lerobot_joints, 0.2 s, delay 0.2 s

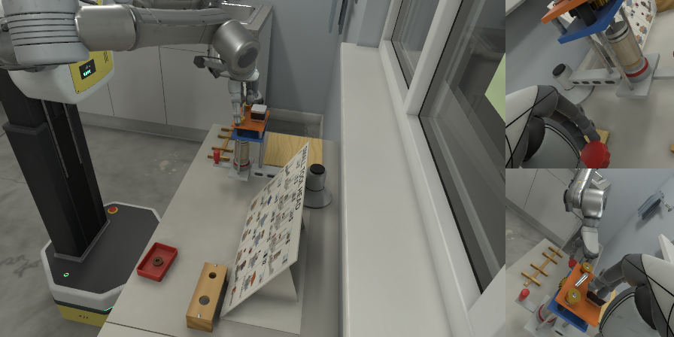R joints 101 64 -91 106 131 -49 -41, 609 -121 353, 2 0 -100, 1 100 0, 102, tips 9 -8 134, 26 111 135, 7 110 136, -11 43 71. L joints 63 69 -89 124 38 -38 52, 577 186 139, 1 0 -100, -76 65 -1, 29, tips 15 -27 134, 26 -72 135, 6 -72 135, -11 -46 60. Torso joints 728. Base. Camera 779 -954 816, -12 78 -61, 98 19 5
{"right_j1.pos": 101.4, "right_j2.pos": 63.9, "right_j3.pos": -90.8, "right_j4.pos": 105.7, "right_j5.pos": 130.8, "right_j6.pos": -48.9, "right_j7.pos": -40.9, "right_grip.pos": 98, "right_thumb_x.pos": 9.1, "right_thumb_y.pos": -7.6, "right_thumb_z.pos": 133.7, "right_index_x.pos": 26.1, "right_index_y.pos": 110.6, "right_index_z.pos": 135.5, "right_middle_x.pos": 6.7, "right_middle_y.pos": 109.9, "right_middle_z.pos": 135.8, "right_ring_x.pos": -10.8, "right_ring_y.pos": 43.2, "right_ring_z.pos": 71.3, "left_j1.pos": 62.9, "left_j2.pos": 68.9, "left_j3.pos": -89.0, "left_j4.pos": 123.7, "left_j5.pos": 37.8, "left_j6.pos": -37.7, "left_j7.pos": 52.4, "left_grip.pos": 28, "left_thumb_x.pos": 14.7, "left_thumb_y.pos": -27.1, "left_thumb_z.pos": 133.8, "left_index_x.pos": 25.5, "left_index_y.pos": -72.2, "left_index_z.pos": 135.5, "left_middle_x.pos": 6.5, "left_middle_y.pos": -71.7, "left_middle_z.pos": 135.2, "left_ring_x.pos": -10.8, "left_ring_y.pos": -46.2, "left_ring_z.pos": 60.1, "t1.pos": 727.7, "forward.pos": 0.0, "left.pos": 0.0, "turn_left.pos": 0.0}

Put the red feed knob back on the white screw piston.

{"right_j1.pos": 99.6, "right_j2.pos": 76.2, "right_j3.pos": -89.4, "right_j4.pos": 108.3, "right_j5.pos": 135.2, "right_j6.pos": -56.4, "right_j7.pos": -49.6, "right_grip.pos": 100, "right_thumb_x.pos": 9.1, "right_thumb_y.pos": -9.9, "right_thumb_z.pos": 133.2, "right_index_x.pos": 26.1, "right_index_y.pos": 112.5, "right_index_z.pos": 134.8, "right_middle_x.pos": 6.6, "right_middle_y.pos": 112.9, "right_middle_z.pos": 135.7, "right_ring_x.pos": -10.8, "right_ring_y.pos": 43.2, "right_ring_z.pos": 71.4, "left_j1.pos": 75.8, "left_j2.pos": 73.3, "left_j3.pos": -88.5, "left_j4.pos": 129.4, "left_j5.pos": 53.4, "left_j6.pos": -41.7, "left_j7.pos": 49.1, "left_grip.pos": 13, "left_thumb_x.pos": 13.7, "left_thumb_y.pos": -54.1, "left_thumb_z.pos": 125.8, "left_index_x.pos": 24.5, "left_index_y.pos": -58.2, "left_index_z.pos": 131.5, "left_middle_x.pos": 6.2, "left_middle_y.pos": -59.6, "left_middle_z.pos": 130.3, "left_ring_x.pos": -10.8, "left_ring_y.pos": -45.9, "left_ring_z.pos": 60.2, "t1.pos": 728.2, "forward.pos": 0.0, "left.pos": 0.1, "turn_left.pos": 0.0}
